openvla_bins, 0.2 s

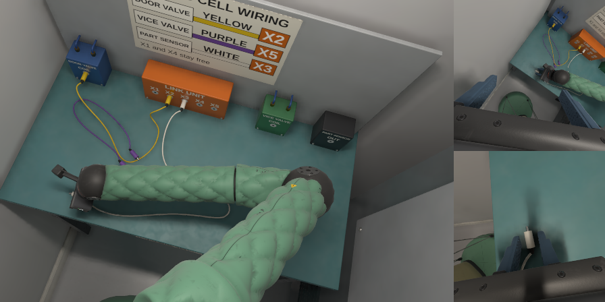R -430 125 1071, -55 23 80, 14 -92 37, 30. L -508 58 536, -7 -8 99, 99 -13 6, 110. Camera 1106, 12 -35 -93

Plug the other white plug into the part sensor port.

128 128 129 128 128 128 1 128 128 128 128 128 128 255
